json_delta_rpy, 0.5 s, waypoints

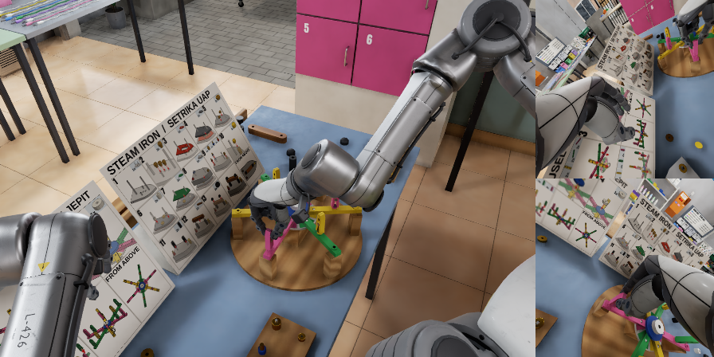R 513 205 155, 1 0 -100, 85 52 1, 0, tips 17 38 133, 18 60 135, 7 49 67, -11 47 60. L 483 532 244, 0 0 -100, -92 40 0, 32, tips 15 -27 134, 25 -75 135, 7 -75 135, -11 -44 71. Base. Camera -8 464 804, 68 -34 -66, -46 -89 -2

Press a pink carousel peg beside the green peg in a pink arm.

{"right": {"position": {"x": 0.6, "y": -0.7, "z": -11.2}, "rotation": {"roll": -0.1, "pitch": 0.1, "yaw": 0.0}, "thumb": {"thumb_x": 1.0, "thumb_y": 25.1, "thumb_z": -10.9}, "index": {"index_x": 5.0, "index_y": -25.1, "index_z": -12.1}, "middle": {"middle_x": 0.0, "middle_y": 0.0, "middle_z": -0.2}, "ring": {"ring_x": 0.0, "ring_y": 0.1, "ring_z": 0.0}}, "left": {"position": {"x": 0.2, "y": 0.1, "z": -0.1}, "rotation": {"roll": 0.0, "pitch": -0.1, "yaw": 0.0}, "thumb": {"thumb_x": -0.2, "thumb_y": 0.8, "thumb_z": 0.0}, "index": {"index_x": 0.0, "index_y": 0.8, "index_z": 0.0}, "middle": {"middle_x": 0.0, "middle_y": -0.4, "middle_z": 0.0}, "ring": {"ring_x": 0.0, "ring_y": 0.0, "ring_z": 0.1}}, "base": {"forward": -0.1, "left": 0.2, "turn_left": 0.0}}
